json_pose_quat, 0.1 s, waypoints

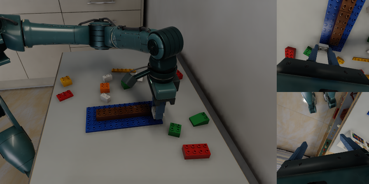R 351 -34 285, 0 0 -100, 0 100 0, 110. L 449 491 57, 0 1 -100, -83 55 0, 30. Base. Camera 691 183 463, -54 52 -66, 68 73 2
{"right": {"position": [0.351, -0.034, 0.285], "rotation": [0.000, -0.001, -1.000, 0.000], "gripper": 0.110}, "left": {"position": [0.449, 0.491, 0.057], "rotation": [0.000, -0.473, 0.881, 0.003], "gripper": 0.030}, "base": [0.000, 0.000, 0.000]}

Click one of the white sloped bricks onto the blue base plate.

{"left": {"position": [0.449, 0.490, 0.049], "rotation": [0.000, -0.475, 0.880, 0.002], "gripper": 0.021}}
